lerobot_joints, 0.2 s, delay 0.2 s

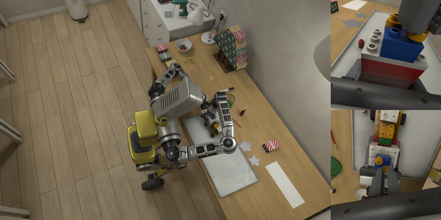R joints 106 10 -89 92 -73 94 -38, 388 26 142, -1 0 -100, -86 -51 1, 8. L joints 63 50 -86 114 122 -19 122, 401 -10 41, 14 -94 -31, -99 -15 0, 64. Torso joints 230. Base. Camera -115 -569 1454, 14 46 -88, 97 -24 2
{"right_j1.pos": 106.2, "right_j2.pos": 10.3, "right_j3.pos": -88.6, "right_j4.pos": 92.2, "right_j5.pos": -73.0, "right_j6.pos": 93.8, "right_j7.pos": -37.8, "right_grip.pos": 8, "left_j1.pos": 63.5, "left_j2.pos": 49.8, "left_j3.pos": -85.9, "left_j4.pos": 114.4, "left_j5.pos": 121.6, "left_j6.pos": -18.6, "left_j7.pos": 122.2, "left_grip.pos": 58, "t1.pos": 229.8, "forward.pos": 0.0, "left.pos": 0.0, "turn_left.pos": 0.0}

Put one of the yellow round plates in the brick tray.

{"right_j1.pos": 107.7, "right_j2.pos": 10.1, "right_j3.pos": -87.3, "right_j4.pos": 91.0, "right_j5.pos": -71.7, "right_j6.pos": 95.4, "right_j7.pos": -38.2, "right_grip.pos": 0, "left_j1.pos": 63.0, "left_j2.pos": 49.7, "left_j3.pos": -85.5, "left_j4.pos": 114.2, "left_j5.pos": 122.0, "left_j6.pos": -18.8, "left_j7.pos": 121.7, "left_grip.pos": 49, "t1.pos": 229.8, "forward.pos": 0.0, "left.pos": 0.0, "turn_left.pos": 0.0}
